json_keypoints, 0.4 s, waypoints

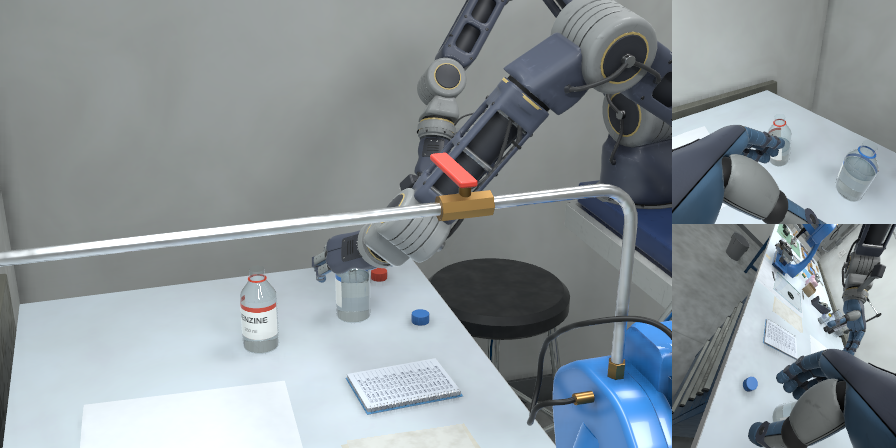R 563 -169 169, 0 0 -100, 47 88 0, 47, tips 13 10 105, 18 69 105, 3 69 105, -10 70 102. L 758 25 180, -34 -67 -66, -92 38 8, 81, tips 13 10 103, 18 -89 104, 3 -89 105, -11 -90 102. Camera 1086 1294 787, -21 -90 -38, -97 24 -2
{"right": {"points": [563.6, -169.4, 289.4, 547.3, -198.9, 169.5, 578.7, -140.0, 169.3], "thumb": [12.6, 9.7, 104.9], "index": [17.7, 69.4, 105.5], "middle": [3.3, 68.7, 105.1], "ring": [-10.4, 69.6, 102.4]}, "left": {"points": [798.7, 105.2, 260.1, 711.9, 44.5, 184.5, 804.4, 5.8, 176.3], "thumb": [12.6, 10.3, 103.3], "index": [17.7, -89.0, 104.3], "middle": [3.4, -89.5, 105.3], "ring": [-10.6, -90.1, 102.1]}}

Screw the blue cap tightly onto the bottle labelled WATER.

{"right": {"points": [613.7, -102.9, 199.9, 612.7, -136.0, 79.9, 613.3, -69.1, 80.0], "thumb": [12.7, 9.3, 104.9], "index": [17.6, 69.4, 106.0], "middle": [3.4, 68.9, 105.2], "ring": [-10.5, 69.2, 102.3]}, "left": {"points": [828.4, 31.4, 150.5, 725.7, -36.6, 108.4, 810.9, -90.0, 107.1]}}
